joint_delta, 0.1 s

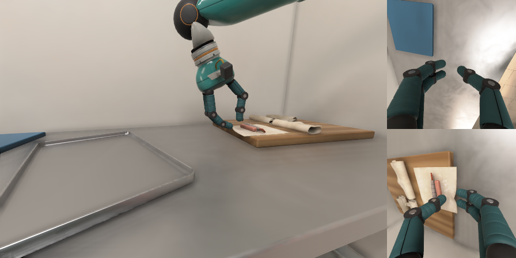R joints 130 60 -100 100 96 -99 -23, 512 -237 900, -3 -45 -89, 6 89 -45, 19, tips 0 -19 146, 12 17 147, -12 17 146. L joints 122 107 -78 120 104 -88 44, 442 367 983, 17 1 -99, -98 -6 -17, 21, tips 0 20 145, 12 -19 146, -12 -19 146. Torso joints 378. Base. Head -18 12. Camera 183 -29 955, 93 -30 -21, -31 -95 0

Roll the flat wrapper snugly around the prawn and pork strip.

R496466488484490481517500t500499500i500499500m500500500 L500500500500500501500501t500500500i500500500m500500500 B500500500
